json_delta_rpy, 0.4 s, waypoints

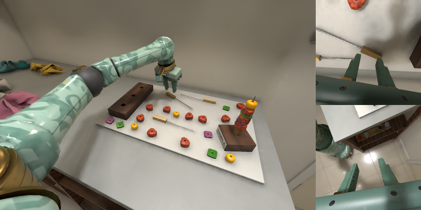R 545 -325 248, -4 42 -90, 100 8 0, 44. L 683 363 75, 31 0 -95, -2 100 0, 34. Base. Head 38 37. Camera 189 54 405, 63 50 -60, 62 -79 0

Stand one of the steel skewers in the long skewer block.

{"right": {"position": {"x": 0.0, "y": 0.0, "z": -0.1}}, "left": {"position": {"x": 2.6, "y": -4.9, "z": -1.3}, "rotation": {"roll": -0.3, "pitch": -6.7, "yaw": 25.0}}, "base": {"forward": 0.1, "left": -0.2, "turn_left": 0.0}, "head": {"pan": -0.1, "tilt": 0.0}}
